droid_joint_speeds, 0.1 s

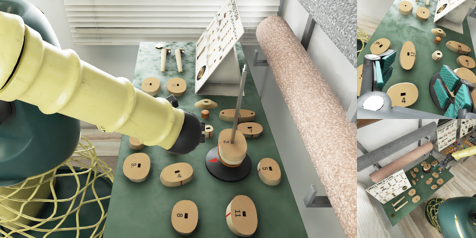R joints 151 27 20 125 22 -39 68, 559 -45 144, -14 70 -70, 98 21 0, 85. Torso joints 405. Base. Camera 678 -607 698, -16 73 -66, 98 22 1

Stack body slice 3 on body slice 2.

[-0.09, -0.18, 0.37, 0.17, 0.27, 0.36, 0.06, 0.24, 0.000, 0.000, 0.000, 0.00]
